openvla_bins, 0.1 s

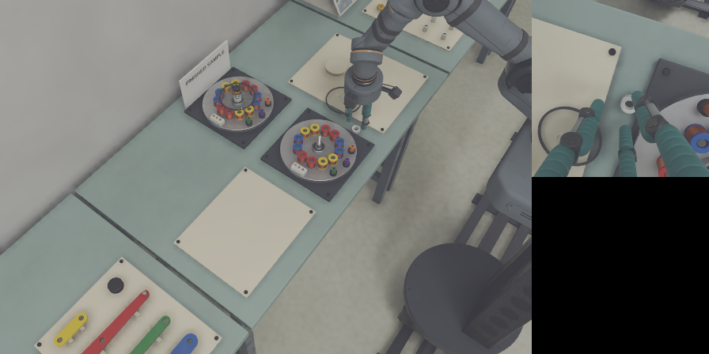R 278 -175 1460, 11 44 89, 39 80 -45, 42. Base. Camera 2035, -2 -55 -84

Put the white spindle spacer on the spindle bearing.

128 131 134 128 129 127 83 128 128 128
